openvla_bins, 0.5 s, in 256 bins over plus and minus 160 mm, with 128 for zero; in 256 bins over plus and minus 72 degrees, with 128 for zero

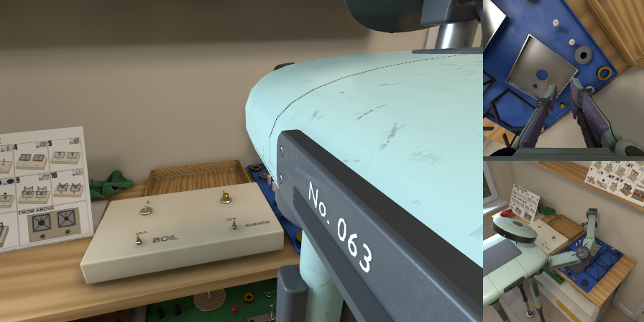R 154 -53 936, 5 91 42, -85 -19 49, 24. Base. Camera 443, -4 -92 -39

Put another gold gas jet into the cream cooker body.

167 122 181 127 64 100 51 128 128 128
